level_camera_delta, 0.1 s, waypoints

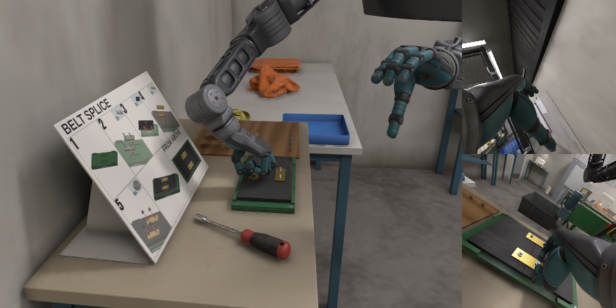R 48 455 920, 2 100 8, 99 -1 -11, 5, tips 17 33 107, 18 62 108, 7 43 74, -10 40 66. L 224 179 587, -54 57 -62, 38 82 42, 96, tips 15 12 123, 21 -106 124, 4 -106 125, -13 -107 122. Base. Camera 479, -1 39 92, 100 2 0

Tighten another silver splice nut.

R498500502501497501500t500499500i500500500m500500500r500501499 L499501501500500500500t500500500i500500500m500500500 B500500500
